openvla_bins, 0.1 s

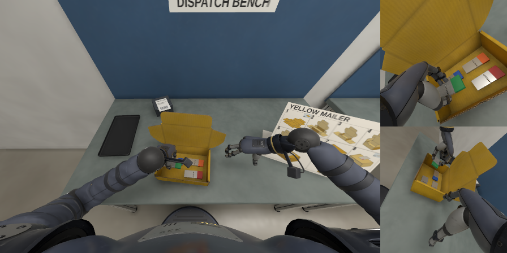R 216 135 536, -7 60 80, -94 -31 16, 96, tips 16 -12 123, 24 104 125, 6 106 125, -10 40 66, -21 39 60. L -85 160 570, -1 71 71, -13 70 -70, 30, tips 13 -23 124, 24 -67 125, 5 -68 126, -10 -43 56, -22 -42 51. Base. Head 0 52. Camera 648, 0 -62 -78

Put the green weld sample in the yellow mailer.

128 128 128 128 128 128 255 128 128 128 128 128 128 128 128 128 128 128 128 128 128 128 128 138 138 128 127 127 40 129 128 128 128 128 128 128 128 128 128 128 128 128 128 128 128 128 128 128 128
